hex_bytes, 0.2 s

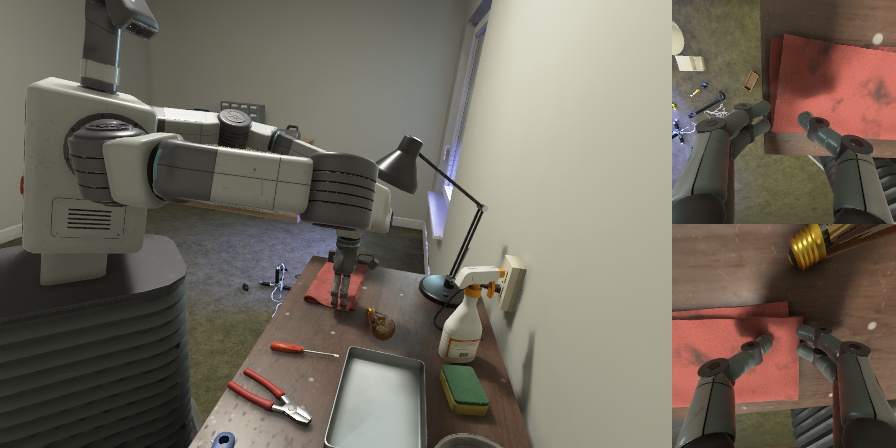R 62 514 816, -1 100 -5, -22 -5 -97, 26, tips 0 -22 145, 12 21 147, -12 21 147. L 69 470 1064, 7 100 -2, -22 0 -98, 30, tips 0 24 145, 12 -23 147, -12 -23 147. Camera 1297, 3 35 94, 100 -9 0

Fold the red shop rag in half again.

7FB7DA7EE78E7F47FFDD98008257FE8007E18008007E1800800800800800800800C2B800800800800800800800800800
